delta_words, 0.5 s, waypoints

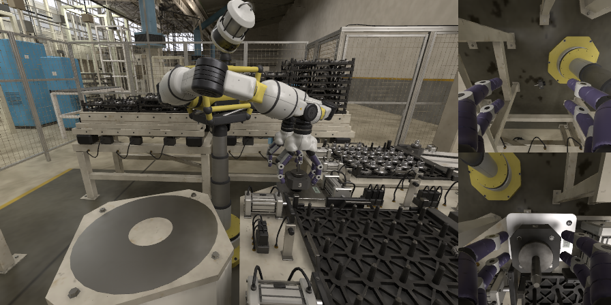R 349 494 993, 0 100 0, 100 0 -3, 128, tips 29 -76 235, 29 78 235, -29 79 235, -29 -78 234. L 369 551 1341, 2 98 17, -100 1 7, 158, tips 30 92 235, 29 -92 235, -29 -92 235, -29 91 234. Camera 1341, 0 34 94, 100 0 0

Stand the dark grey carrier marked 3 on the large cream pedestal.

R right 0 tipaway 0 close 19t500509500i500490500m500485500r500514500 L right 0 open 1t500500500i500500500m500500500r500500500
